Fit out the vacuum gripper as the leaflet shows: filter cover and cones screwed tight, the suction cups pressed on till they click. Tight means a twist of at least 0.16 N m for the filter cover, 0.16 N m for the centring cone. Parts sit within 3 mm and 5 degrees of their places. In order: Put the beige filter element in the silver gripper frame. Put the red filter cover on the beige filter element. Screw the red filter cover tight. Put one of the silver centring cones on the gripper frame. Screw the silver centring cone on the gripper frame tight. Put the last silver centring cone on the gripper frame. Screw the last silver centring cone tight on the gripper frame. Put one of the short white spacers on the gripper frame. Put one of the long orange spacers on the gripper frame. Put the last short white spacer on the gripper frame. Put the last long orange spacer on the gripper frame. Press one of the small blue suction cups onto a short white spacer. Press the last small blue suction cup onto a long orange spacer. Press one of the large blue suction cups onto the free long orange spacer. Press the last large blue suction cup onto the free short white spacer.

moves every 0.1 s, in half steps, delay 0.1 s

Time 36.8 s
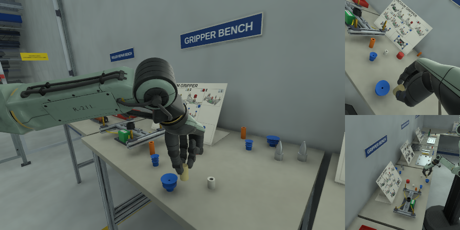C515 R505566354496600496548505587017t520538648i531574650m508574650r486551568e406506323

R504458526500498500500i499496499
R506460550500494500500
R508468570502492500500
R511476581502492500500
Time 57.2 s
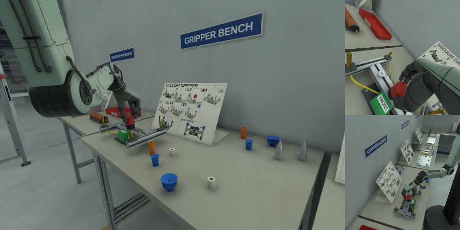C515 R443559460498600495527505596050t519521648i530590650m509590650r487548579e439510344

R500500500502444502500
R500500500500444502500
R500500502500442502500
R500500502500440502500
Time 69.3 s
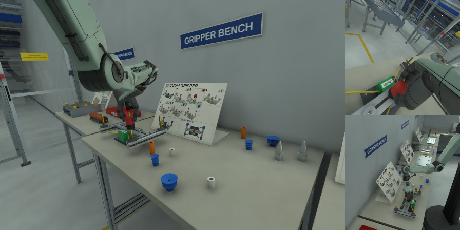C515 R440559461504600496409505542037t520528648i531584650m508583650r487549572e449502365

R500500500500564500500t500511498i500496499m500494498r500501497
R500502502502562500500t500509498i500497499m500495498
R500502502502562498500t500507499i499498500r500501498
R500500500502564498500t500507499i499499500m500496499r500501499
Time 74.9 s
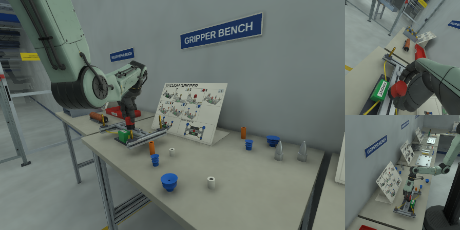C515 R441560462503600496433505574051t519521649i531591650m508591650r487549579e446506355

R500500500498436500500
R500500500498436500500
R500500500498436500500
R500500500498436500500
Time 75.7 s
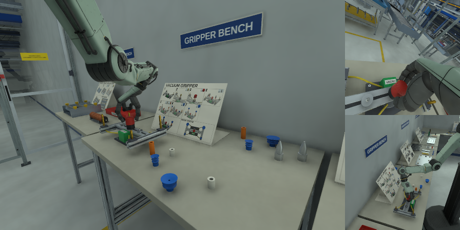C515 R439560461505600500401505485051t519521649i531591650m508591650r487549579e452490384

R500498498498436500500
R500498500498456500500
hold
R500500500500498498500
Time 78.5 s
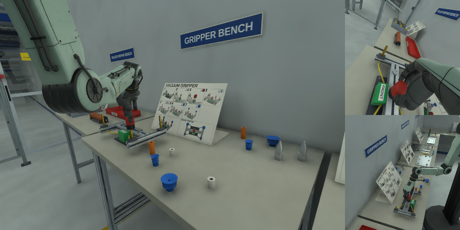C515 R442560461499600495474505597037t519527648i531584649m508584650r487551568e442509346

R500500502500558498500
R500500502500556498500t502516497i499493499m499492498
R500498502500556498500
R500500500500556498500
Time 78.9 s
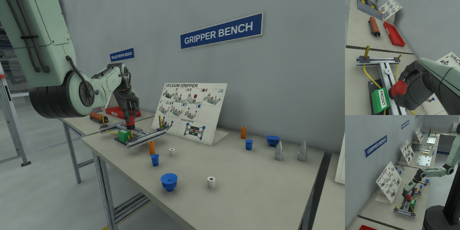C515 R443560460498600495518505598037t519528649i531584650m508583649r487551568e439510343

R500500500500558498500t502515497i499494499m500494498
R500500500500560500500t502513497i499495499
R500500500500562500500t501512498i499496499m500495499
R500500502498564498500t501511498
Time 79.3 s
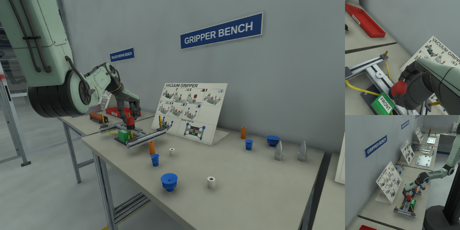C515 R443560458495600498560505580037t520528649i531584650m508583650r487551568e436509346

R500500502498564498500m500496499
R500500502498564498500t501511498
R500500502498564500500
R502500502498564500500
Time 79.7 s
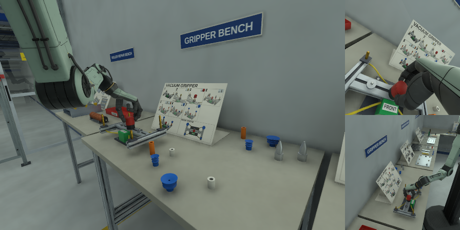C515 R442560457495600500591505542037t519527649i530584649m507583650r487551568e432505358

R502500500498564500500
R502500500498564498500
R502500500496564500500
R502500500496564500500
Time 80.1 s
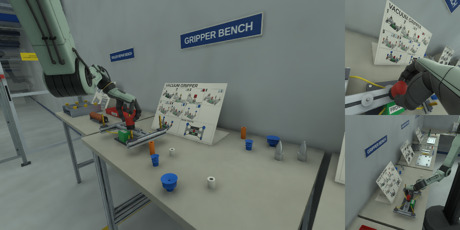C515 R442560456495600503600505494037t519527649i530584649m507583650r487551568e428499372

R502500500496560500500
R502498500498536500500
R502498498498512500500
hold
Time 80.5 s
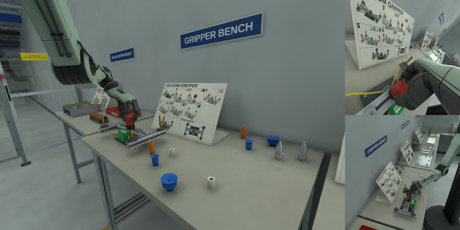C515 R441560456497600504594504466037t518527649i530584649m507583650r487551568e427493381

hold
R502500500t502509499i500497500
Rt500503500i500499500m500499500
Rt500499500i500501500m500501500
R502500500498494500500
R502500500498470500500i500501500m500501500
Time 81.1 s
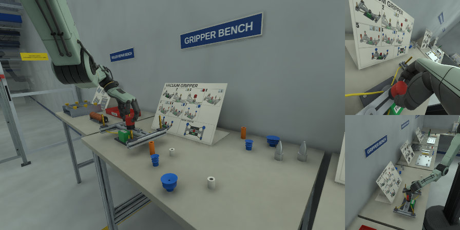C515 R441560456497600503594504468041t519525649i531585650m507584650r487551568e427493381

R502500500500448502500t500500499i500502500m500502500
R500500498500438502500t500498500i500503500m500503500
R500500496500436500500t500496500i500505500m500506500r500499503
R500500498502436500500t500496500r500498507
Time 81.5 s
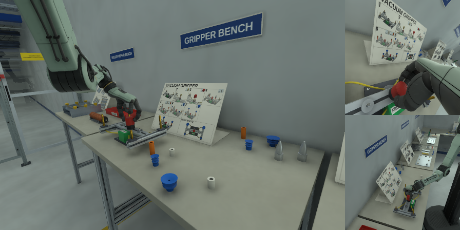C515 R442560457495600500600505505045t519523649i531587650m507587650r487551568e429501368

R500502500502438500500t500498500r500497508
R500502500502438500500m501501500r500498507
R500502500502436500500t500501500r500499505
R500502498500436500500r500500503
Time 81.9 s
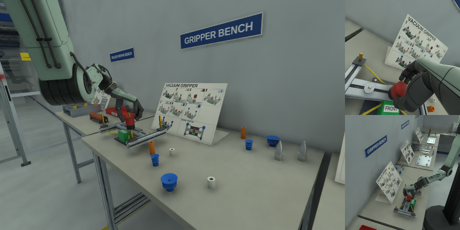C515 R443560458495600498586505551051t519521649i531590650m508591650r487548577e433507354

R500500498500436500500
R500500500502438502500r500500501
R500502502502438502500
R500502500500438502500
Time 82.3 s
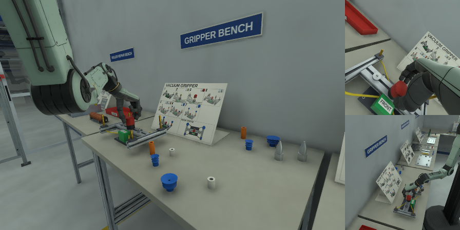C515 R443560459497600496552505585050t519521649i531590650m508591650r487548579e437509345

R500500500500440502500
R498498502502444502500
R498500500500444502500
R500502500500442502500
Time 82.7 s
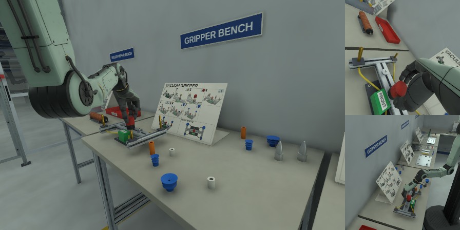C515 R443560460499600495509505599050t519521649i531590650m508591650r487548580e440510343

R500500500500442502500
R500500500500442502500
R500500500500440502500
R500500500498438502500
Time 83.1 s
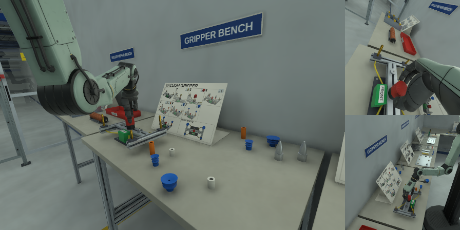C515 R442560461501600495464505593050t519521649i531590650m508591650r487548580e443508349

R500500502498438500500
R500500500498436500500
R500498498498436502500
R500498500498438502500
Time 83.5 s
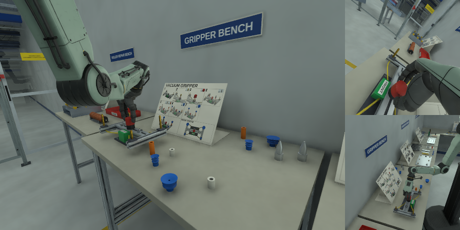C515 R441560461504600496421505561050t519521649i531590650m508591650r487548580e448504360

R500500500498438500500
R500500500498436500500
R500498500498436500500
R500498500498438500500
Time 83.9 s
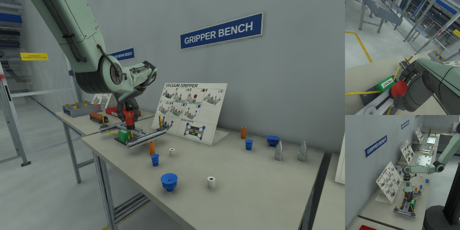C515 R440560461505600498403505522050t519521649i531590650m508591650r487548580e451497375

R500500500498438500500
R500500500498436500500
R498498500498438500500
R498498500498450500500
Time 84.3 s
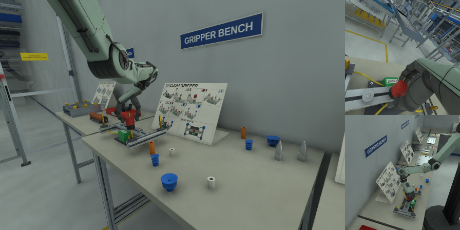C515 R438560461505600501404505474050t519521649i531590650m508591650r487548580e452487389

R500498500498476500500
hold
R502500498500500498500
hold
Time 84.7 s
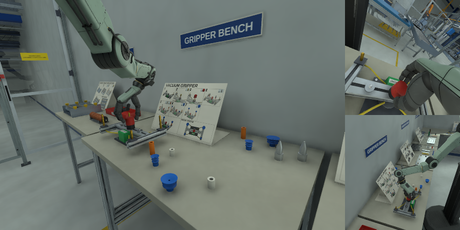C515 R438560460505600501410505458050t519521649i531590650m508591650r487548580e451483393

hold
Rt500503500i500498500m500496500
Rt500505500i500496500m500495500
Ri500496500m500495500
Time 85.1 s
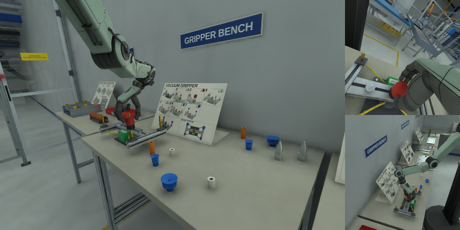C515 R438560460505600501410505458047t519523649i531589650m508589650r487548580e451483393

R500500500500502500500t500504500i500496500m500495500
Rt500504500i500496500m500496500
R500500500500506500500t500499500i500496500m500499500
R500500500500528500500t501507499i500498500m500496499r500500499
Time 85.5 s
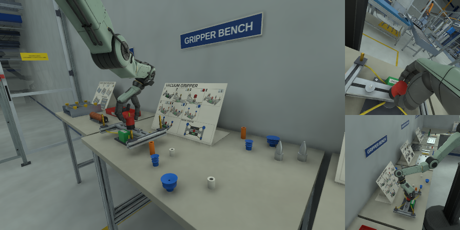C515 R438560460505600501409505459040t519526649i531585650m509585650r487548580e451484392

R500500502500552500500t502516497i499495499m499492497r500500497
R500500500500560500500t502524494i499491498m499488496r500500496
R500500500502562500500r500500496
R498500500502562500500t502523494i499489497m500487496r500500496
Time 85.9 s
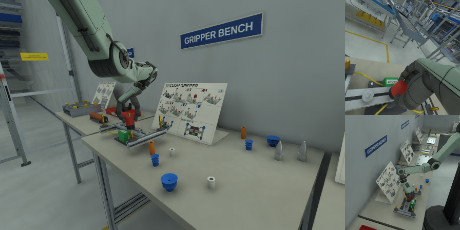C515 R439560461506600498400506496037t519528648i531584650m508584650r487548576e452494380

R498500500502562502500r500500497
R498500500502562502500r500501497
R500500500500560500500r500501497
R498500500500560500500
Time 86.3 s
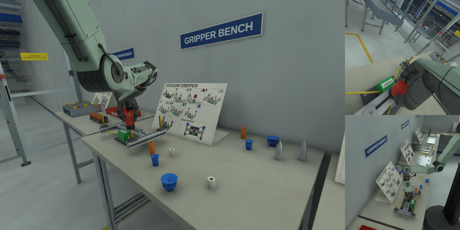C515 R440560461504600496410505543037t519528648i531583649m509584650r487549572e449502365

R498500502502562500500i498490498m499488496r500501497
R498500502502560500500
R498498502502560498500
R500500502500562498500t501522494i499491498r500502499
